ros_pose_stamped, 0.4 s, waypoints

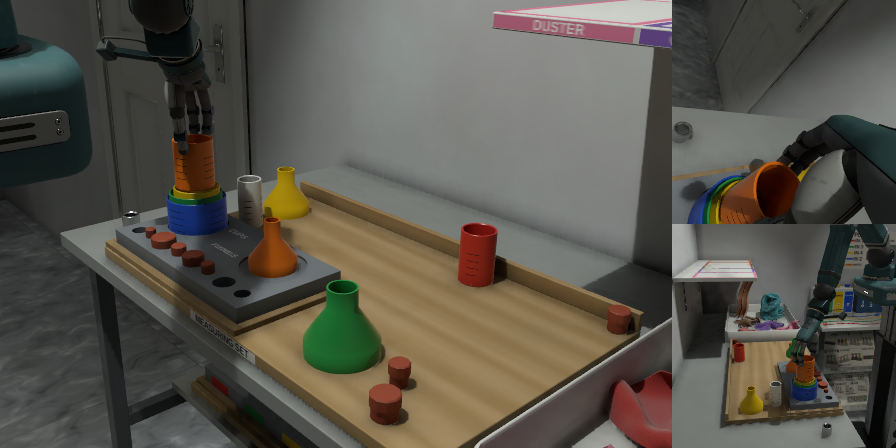R 472 376 189, -1 0 -100, 76 65 -1, 54, tips 14 11 124, 21 80 125, 4 80 126. Base. Camera -62 -587 477, 61 71 -37, 76 -65 1
pose: {position: {x: 0.4723, y: 0.3757, z: 0.1886}, orientation: {x: -0.418, y: -0.909, z: 0.003, w: 0.002}}
gripper: {position: 0.0538}
thumb: {thumb_x: 0.0137, thumb_y: 0.0114, thumb_z: 0.1243}
index: {index_x: 0.0209, index_y: 0.0801, index_z: 0.1253}
middle: {middle_x: 0.0037, middle_y: 0.0805, middle_z: 0.1256}
base: {forward: 0.0000, left: 0.0000, turn_left: 0.000}

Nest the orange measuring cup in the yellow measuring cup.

pose: {position: {x: 0.4731, y: 0.3755, z: 0.1815}, orientation: {x: -0.418, y: -0.909, z: 0.003, w: 0.002}}
gripper: {position: 0.0393}
thumb: {thumb_x: 0.0157, thumb_y: 0.0254, thumb_z: 0.1233}
index: {index_x: 0.0204, index_y: 0.0721, index_z: 0.1248}
middle: {middle_x: 0.0040, middle_y: 0.0742, middle_z: 0.1245}
base: {forward: 0.0002, left: 0.0000, turn_left: 0.000}
